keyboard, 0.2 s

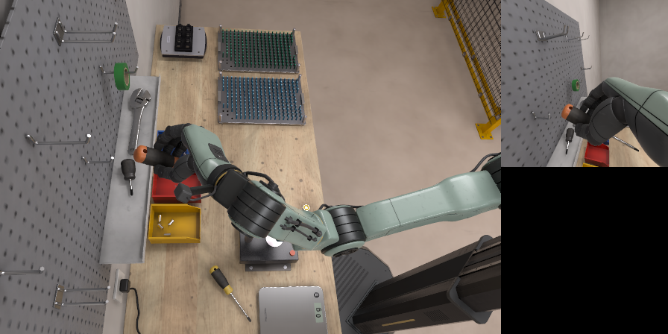R -111 653 345, -69 71 12, 2 -14 99, 25, tips 20 36 147, 27 81 149, 5 80 149, -16 78 145. Camera 1293, 8 89 46, 100 -10 0

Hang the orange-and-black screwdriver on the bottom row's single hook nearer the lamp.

> a21 r7 s2 e1 l1 x15 thumb 0 2 -1 middle 0 -1 0
